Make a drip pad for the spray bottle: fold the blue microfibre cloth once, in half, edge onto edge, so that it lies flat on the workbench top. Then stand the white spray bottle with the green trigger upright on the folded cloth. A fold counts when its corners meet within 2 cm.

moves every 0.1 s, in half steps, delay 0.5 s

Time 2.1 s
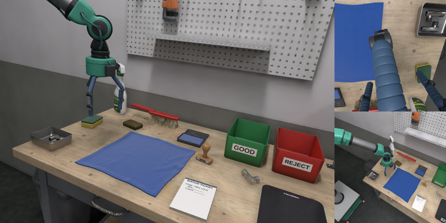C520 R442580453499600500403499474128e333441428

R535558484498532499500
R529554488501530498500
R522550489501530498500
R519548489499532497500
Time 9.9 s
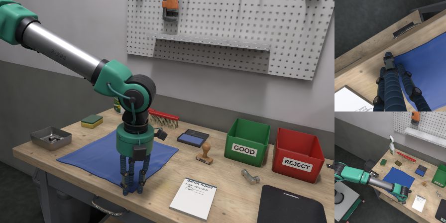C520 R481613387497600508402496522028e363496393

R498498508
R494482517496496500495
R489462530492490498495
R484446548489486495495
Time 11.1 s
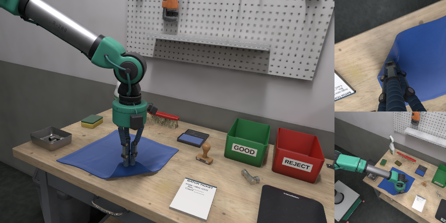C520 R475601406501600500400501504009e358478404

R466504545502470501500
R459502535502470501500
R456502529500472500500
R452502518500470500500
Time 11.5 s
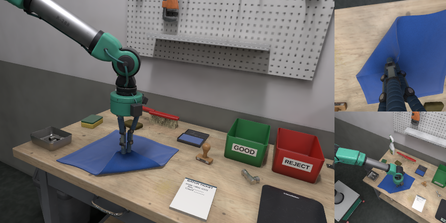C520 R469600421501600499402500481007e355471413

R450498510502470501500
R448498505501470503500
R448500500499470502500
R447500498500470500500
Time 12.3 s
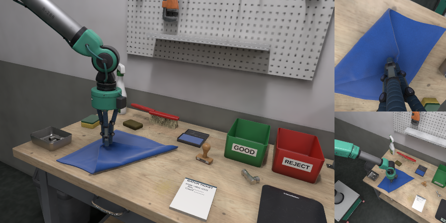C520 R450602433500600500420500439007e345457420

R442526486499472502500
R452530489501478503500
R468524493501484503500
R485514495500492500500
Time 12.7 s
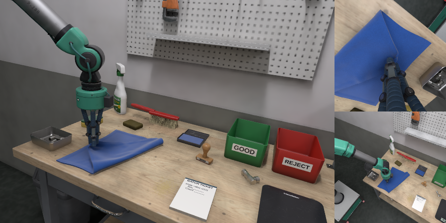C520 R438602431501600500436500423007e339449419

hold
R498498499
hold
hold
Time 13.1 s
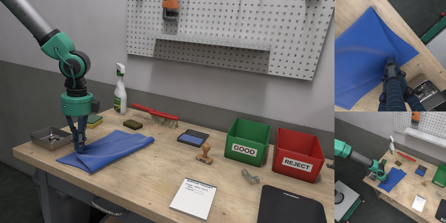C520 R427608429500600500452500412007e335446418

hold
R500498500500500500515
R500496500500500500525
R500494500
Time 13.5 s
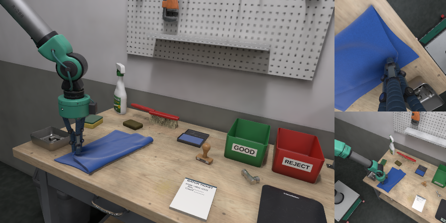C520 R426609428500600500454500411007e335446417

R500494500500500500523
R500488500
R502482501
R508470511
R517460524
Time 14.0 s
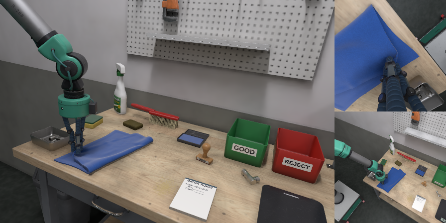C520 R426608428500600500454500411020e335446417

R533456541498504499500
R543462556497508501500
R555478568497510501500
R561492574496514498500
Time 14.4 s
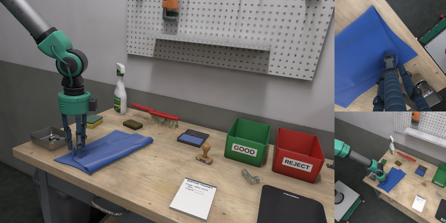C520 R426605429500600500454500411035e334444417

R561500578497516496500
R560500580497514496500
R562498577497514496500
R562500577497516496500
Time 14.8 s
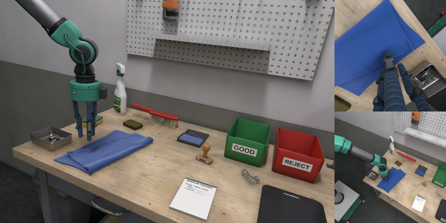C520 R434597439500600499450499413035e334443422

R561506578497514496500
R559510577499512497500
R556518571
R550522561501502498500
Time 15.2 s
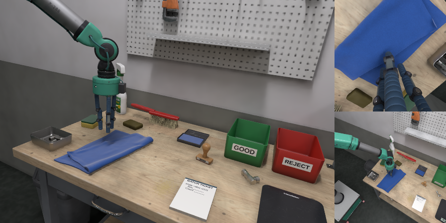C520 R448596456501600496441497419035e341453432

R537520546
R525514531
R512506515
hold
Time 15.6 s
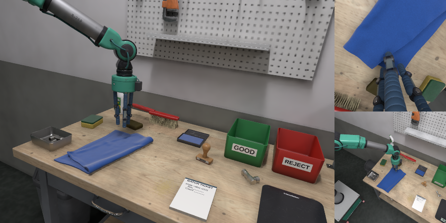C520 R461598473501600494433496426035e349469442

hold
hold
R504504497500506500500
R508508497500514500500
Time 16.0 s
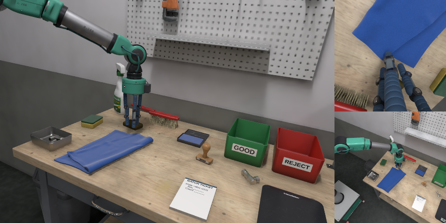C520 R469602482501600493432496426035e354484447

R510512498500516500500
R510512498500518500500
R510510498501518498500
R509512496501518498500
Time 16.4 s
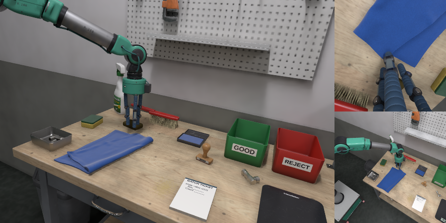C520 R469602482502600494432497427035e354485448

R508510497500518500500
R507514499500516500500
R505518498500510500500
R505516498498506499500
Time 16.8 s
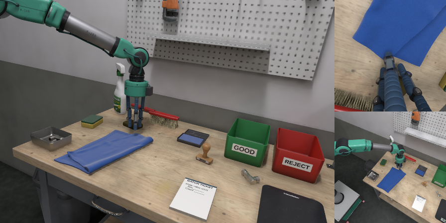C520 R471605481501600494423496436035e355490448

R503522499
R502524501500500500491
R501512498
R500504496500500500482
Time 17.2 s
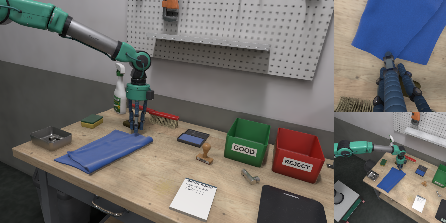C520 R473608481500600494416497446035e357495447

R498500495498500499500
R499500493496500498479
R501500494
R500502491498500499495
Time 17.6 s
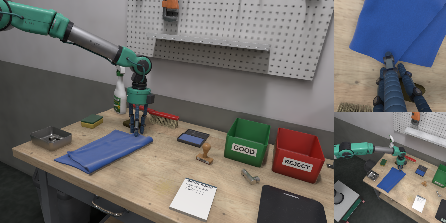C520 R473612481500600493415496448035e358499448

R500500491500500500495
R499500493
R499502493
R498500495
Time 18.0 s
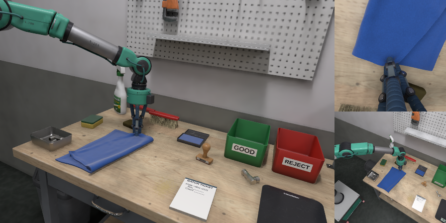C520 R473612480500600491415496448009e358499447

R491488500
R480476503
R476468508
R476470508
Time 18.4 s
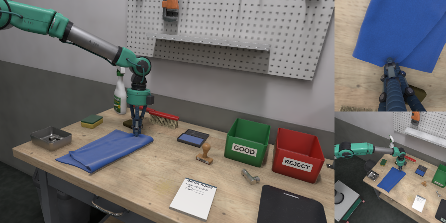C520 R473612478500600491415496448007e358498447

R486482506
hold
R500500500499500502500
hold
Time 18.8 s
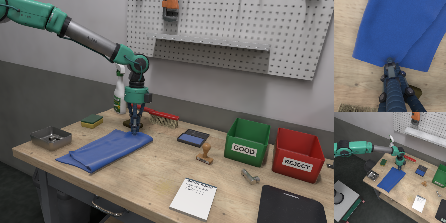C520 R471609478501600492415496448007e357493447

hold
hold
hold
R480492508
